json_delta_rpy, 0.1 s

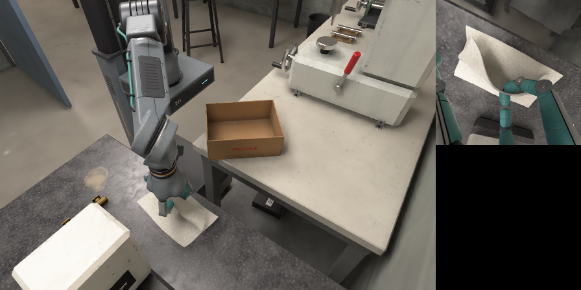R 532 -434 139, 0 0 -100, 99 -11 0, 66, tips 0 -109 129, 7 -3 131, -6 -3 131. Camera 866 -655 771, -43 53 -73, 80 60 -3

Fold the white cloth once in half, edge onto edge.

{"arm": {"position": {"x": -1.1, "y": 2.3, "z": 2.1}, "rotation": {"roll": 0.0, "pitch": 0.0, "yaw": -1.7}, "grip": 0.48}}
